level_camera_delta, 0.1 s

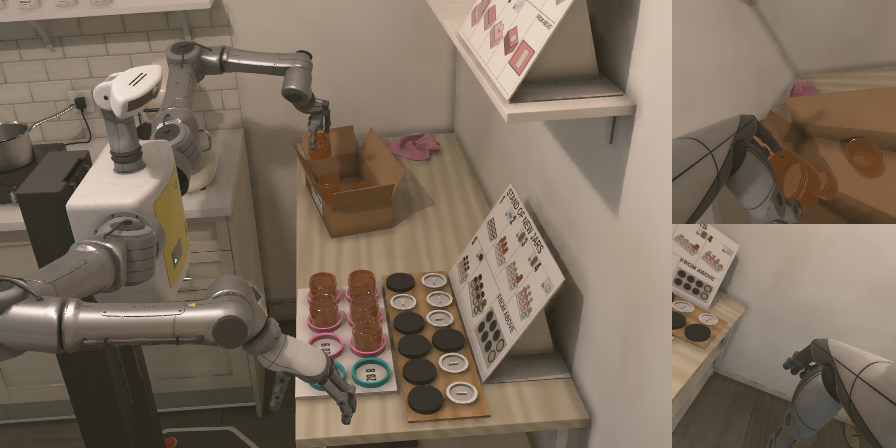R -87 848 876, 0 100 0, 98 0 -18, 104, tips 9 -10 133, 25 112 135, 6 113 135, -11 113 131. L -95 869 2000, -4 100 1, -40 -1 -91, 41, tips 12 -12 134, 16 -90 135, 7 -49 68, -11 -46 60. Base. Camera 1101, -3 50 86, 100 5 0

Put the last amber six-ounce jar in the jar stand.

R500500500500500500500t500500500i500500500m500500500r500500500 L501487433499501501485t503464493i503535493m500500500 B500500500
